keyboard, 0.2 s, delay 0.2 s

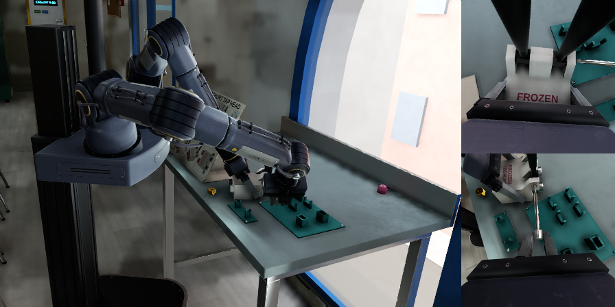R 154 503 1022, -5 79 61, 100 0 8, 21. L 99 541 1199, 56 83 4, 8 0 -100, 104. Base. Camera 563, 1 34 94, 100 -4 0

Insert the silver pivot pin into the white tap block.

R> f1 w11 x21 L> x10
